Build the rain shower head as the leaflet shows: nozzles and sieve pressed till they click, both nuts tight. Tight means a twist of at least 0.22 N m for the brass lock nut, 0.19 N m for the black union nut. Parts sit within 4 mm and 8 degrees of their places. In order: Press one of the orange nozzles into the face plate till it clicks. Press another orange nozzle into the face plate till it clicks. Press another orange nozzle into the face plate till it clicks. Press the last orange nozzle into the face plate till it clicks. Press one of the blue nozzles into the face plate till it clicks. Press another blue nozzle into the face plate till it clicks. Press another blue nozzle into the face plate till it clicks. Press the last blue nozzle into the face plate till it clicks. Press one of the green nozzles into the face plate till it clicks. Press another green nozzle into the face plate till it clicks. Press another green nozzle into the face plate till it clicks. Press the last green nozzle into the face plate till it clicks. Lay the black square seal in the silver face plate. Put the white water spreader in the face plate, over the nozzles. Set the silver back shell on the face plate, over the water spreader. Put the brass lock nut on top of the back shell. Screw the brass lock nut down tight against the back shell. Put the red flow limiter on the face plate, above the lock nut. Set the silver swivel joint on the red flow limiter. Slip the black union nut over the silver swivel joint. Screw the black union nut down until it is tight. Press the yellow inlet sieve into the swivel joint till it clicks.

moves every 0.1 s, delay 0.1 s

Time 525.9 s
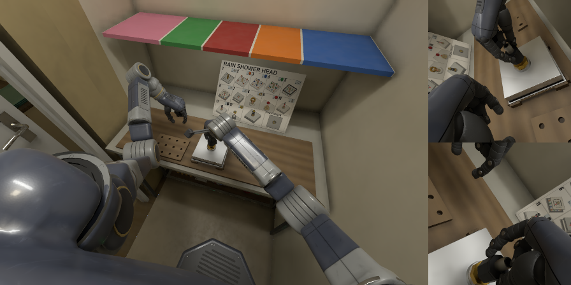C553 R494646366500600503479497598007t498531625i530562626m507545570r490541562l478540556e553611282 L457637386500600500400501509020t515478624i515428625m506457574r490460566l479461560e443611322

hold
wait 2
Rt506509499i497493498
Rt502505500i500497499
Rt497500500i503502500
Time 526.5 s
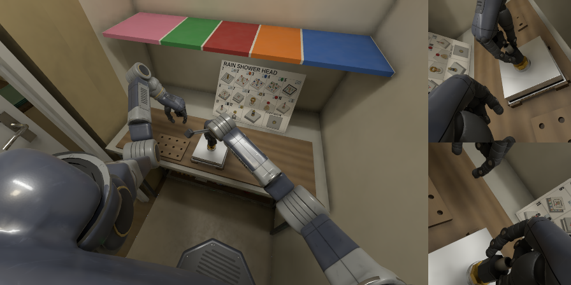C553 R494646366500600503479497598007t498532625i530562626m507545570r490541562l478540556e553611282 L457637386500600500400501509020t515478624i515428625m506457574r490460566l479461560e443611322

Rt498498500i503504500
Rt502496500i498507500
Rt509493500i491509500
Rt515492500i485508500
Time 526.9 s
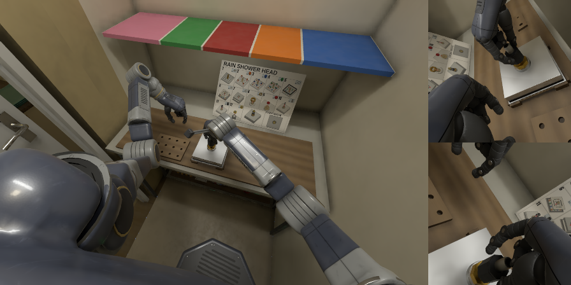C553 R494646366500600503479497598010t497530625i532566626m507545570r490541562l478540556e553611282 L457637386500600500400501509020t515478624i515428625m506457574r490460566l479461560e443611322

Rt515494499i486505500
Rt499500500i500499500m500500501
Rt504498500i497499500m500499504r500500502l500499502
Rt504498500i497499500l501498503
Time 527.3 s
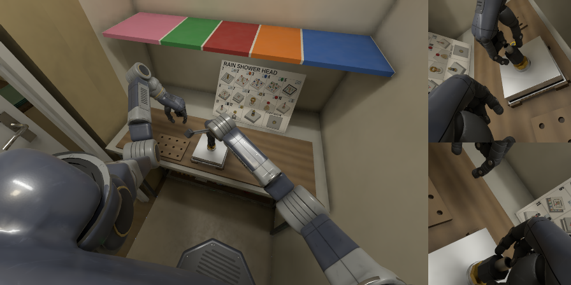C553 R494646366500600503479497598021t509523625i520573626m507544571r490541562l478540556e553611282 L457637386500600500400501509020t515478624i515428625m506457574r490460566l479461560e443611322

Rt507509499i495498499r500500503l501499503
Rt502508500i498495500
Rt501506500l500500501
Rt500503499i500498500
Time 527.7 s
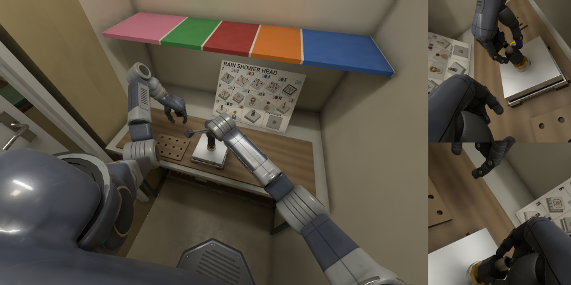C553 R494646366500600503479497598017t515526625i515572626m507543573r490541565l479539559e553611282 L457637386500600500400501509020t515478624i515428625m506457574r490460566l479461560e443611322

Rt501508497i501494498m499500499r500500499l500500499
Rt501510497i501492498m500500497r500500497l501500497
Rm500500497
Rt501510498i501491499m500500497r499500497l501500497
Rm500500497r499500497l500500497
Ri501491498m500500497
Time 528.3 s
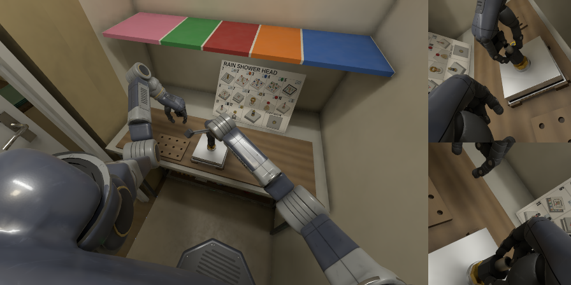C553 R494646366500600503479497598016t515526624i515571625m507543570r490541562l480539556e553611282 L457637386500600500400501509020t515478624i515428625m506457574r490460566l479461560e443611322

Rm500500497r500501497l500500498
Rm500500497r500501497l500501498
hold
Rt500510498m500500497r500501497l500501498
